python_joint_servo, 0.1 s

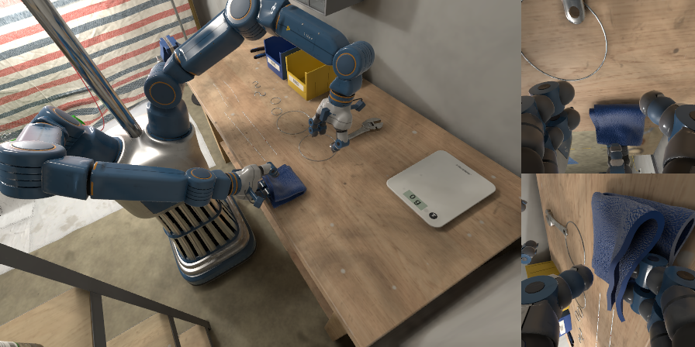R joints -13 69 32 86 10 16 100, 435 309 56, -4 81 -59, 3 -58 -81, 26, tips 0 -25 116, 15 23 117, -15 24 118. L joints 67 41 51 69 144 -81 -21, 430 511 106, 0 -25 -97, 100 -2 1, 56, tips 0 40 116, 15 -38 117, -15 -38 117. Torso joints 161. Camera 825 170 642, -58 18 -80, 47 87 -14
right.servo_j([-0.227, 1.211, 0.552, 1.506, 0.181, 0.279, 1.743])
right.gripper.move(0.026)
right.move_thumb(0.000, -0.025, 0.116)
right.move_index(0.015, 0.023, 0.117)
right.move_middle(-0.015, 0.024, 0.118)
left.servo_j([1.176, 0.713, 0.887, 1.212, 2.512, -1.411, -0.366])
left.gripper.move(0.056)
left.move_thumb(0.000, 0.040, 0.116)
left.move_index(0.015, -0.038, 0.117)
left.move_middle(-0.015, -0.038, 0.117)
torso.move(0.161)

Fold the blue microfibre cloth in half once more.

right.servo_j([-0.240, 1.210, 0.548, 1.496, 0.185, 0.283, 1.750])
right.move_index(0.015, 0.024, 0.118)
right.move_middle(-0.015, 0.023, 0.118)
